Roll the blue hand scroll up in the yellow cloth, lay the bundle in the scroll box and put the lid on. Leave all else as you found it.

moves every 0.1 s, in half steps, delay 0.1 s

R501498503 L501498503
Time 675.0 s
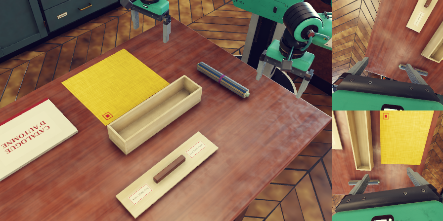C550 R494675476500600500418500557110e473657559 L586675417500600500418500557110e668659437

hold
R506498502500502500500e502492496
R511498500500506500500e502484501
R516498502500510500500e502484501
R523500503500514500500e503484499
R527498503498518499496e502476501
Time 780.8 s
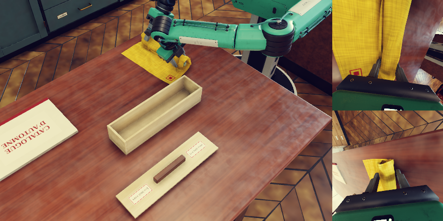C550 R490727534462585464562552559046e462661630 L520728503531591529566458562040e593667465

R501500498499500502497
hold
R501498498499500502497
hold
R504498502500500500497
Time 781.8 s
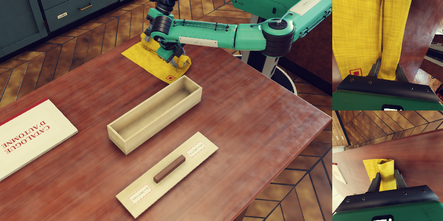C550 R490728534461585464562553558039e462661629 L520727503531591529566458562048e593667465

R503498499500500500497 L501496498
L501492498500500500529
L501490498498500504500
L499492497494500508500
L501492498488500513500
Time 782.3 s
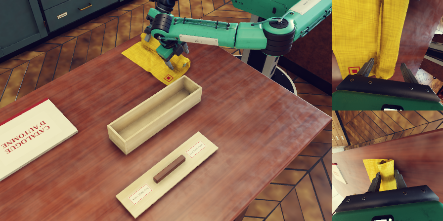C550 R490728533462585464562553558039e462661629 L519726503527593526568463563078e594666464

R504498502500500500497 L502496501484500517500
L504498502481500520500e517472485
L504498502480500522500
L504498502480500522500
L504500502480500522500
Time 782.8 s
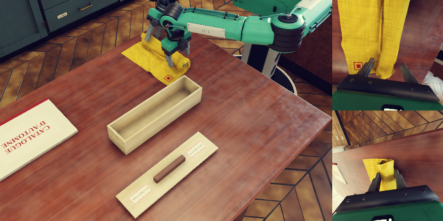C550 R490728533462585464562553558039e462660629 L520726503508599507573489568078e599659460

L502496501479500524500
L504496502477500523500
L504498502478500521500
L502496501480500522500e504472500
L504496502480500522500
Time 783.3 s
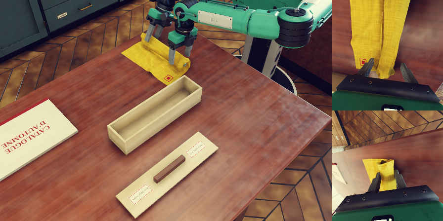C550 R490728533462585464562553558039e462660629 L520725503488599489572516567078e602651458

L504496502480500522500
L503498503480500522500
L504496502480500522500
L506496502480500522500
L506496502481500520500
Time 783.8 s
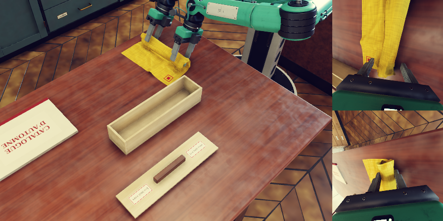C550 R490728533462585464562553558039e462660629 L520725503466589469565546561078e602646459

L504498502486500514500
L502498501492500510500
L502498501
hold
hold
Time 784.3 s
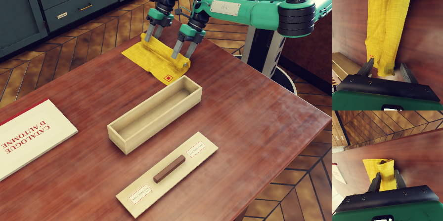C550 R490728533462585464562553558039e462660629 L520725504461585464562553558078e601645460

L501504498500500500497
L498508495
L497508497500500500497
L497508497500500500497e496500505
L497508497499500502497e496500505
L496510494499500502497
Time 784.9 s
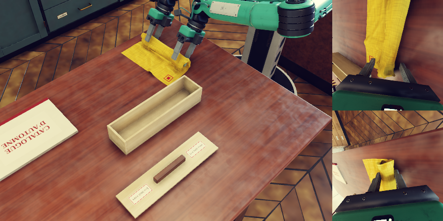C550 R490728534461585464562553558039e462660629 L520726503462585464563552558071e601645460

L494510493499498502497
L496510494497498503497
L494510493496500505497
L496510494498500504497
hold
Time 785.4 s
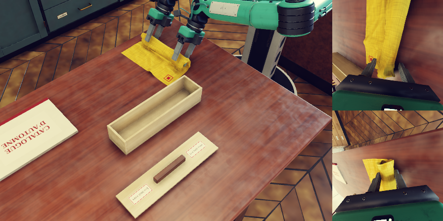C550 R490728534462585464562553558039e462660629 L520726503462586465563552558063e601646460

L496508494497500503497
hold
L497506497498500504497
hold
L499504497497498503497
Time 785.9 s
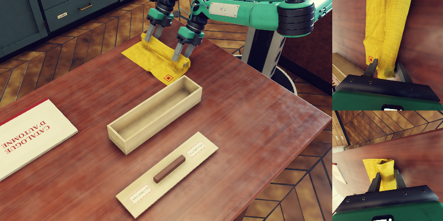C550 R490728534462585464562553558039e462660629 L520727503462586465563552558057e601646460

hold
L498504499498500504497
hold
L498502499499500502497
hold
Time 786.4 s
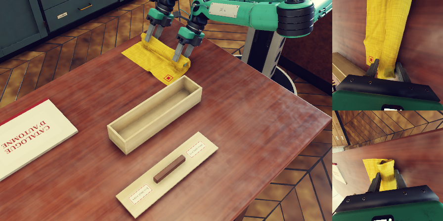C550 R490728533462585464562553558039e462660629 L519727502462585464562553558048e600646460

L500500500499500502497
hold
L502500501499500502497
hold
L502498501499500502497
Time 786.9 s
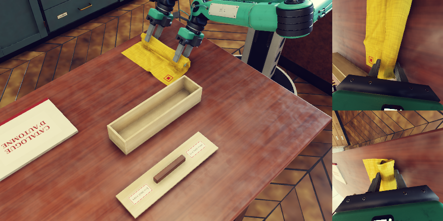C550 R490728533462585464562553558039e462660629 L519728502462585464562553558041e600647460

hold
L502498501500500500497
hold
L502498501500500500497
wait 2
R502496501 L503496499503500499500
R502496501503500497500 L503494497503500497500
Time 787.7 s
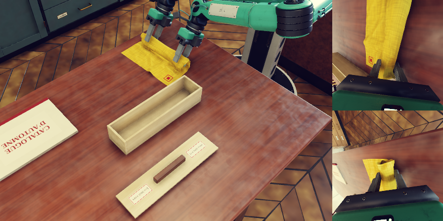C550 R490728534462585464562552558039e462660629 L519728502462585464562553558039e600647460

R502494501507500494500 L503494497507500494500
R502490501508500490500 L503492497508500490500
R502488501512500487500 L503490499512500487500
R500488500514498486500 L501488498512500486500
R500490500515498485500 L501490498515498485500
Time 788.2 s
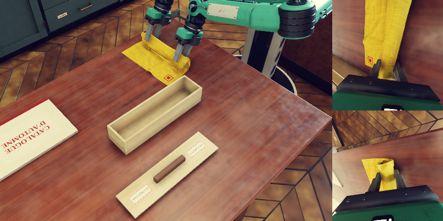C550 R490726533471592472567540563039e462658628 L519726502470591472567540562039e602647459

R500492500518500483500 L501492498516500483500
R500496500518500483500 L501494498516500483500
R501496498516500483500 L501496498518500483500
R500496500516500483500 L501498498518500483500
R500496500518500483500 L503498499517500481500
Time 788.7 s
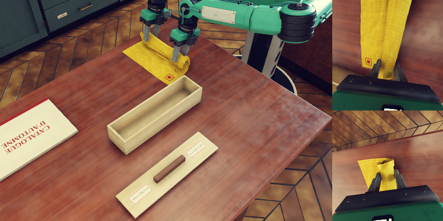C550 R490725533485598486571520567039e462656625 L519725502485598487572520567039e602651458

R500498500518500482500 L503498499517500481500e489512506
R501498498518500482500 L500496500516500483500
R501496498516500483500 L500496500516500483500
R501496498516498483500 L501498498516500483500
R501498498516500483500 L501498498516500483500
